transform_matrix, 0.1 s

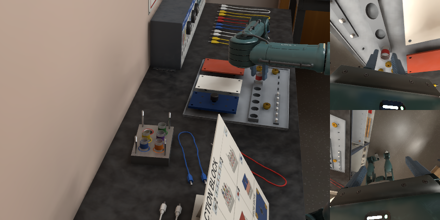R 382 -165 327, 0 0 -100, 0 -100 0, 110. L 504 236 56, 9 -19 -98, 89 45 -1, 37. Base. Camera -882 1143 889, 79 -31 -52, -35 -94 2
right matrix: 1.000 0.000 0.000 0.382 0.000 -1.000 0.000 -0.165 0.000 0.000 -1.000 0.327; gripper: 0.110
left matrix: -0.443 0.892 0.089 0.504 0.872 0.452 -0.187 0.236 -0.207 -0.005 -0.978 0.056; gripper: 0.037
base: 0.000 0.000 0.000

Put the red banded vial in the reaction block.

left matrix: -0.443 0.892 0.090 0.504 0.872 0.452 -0.186 0.236 -0.207 -0.004 -0.978 0.056; gripper: 0.019
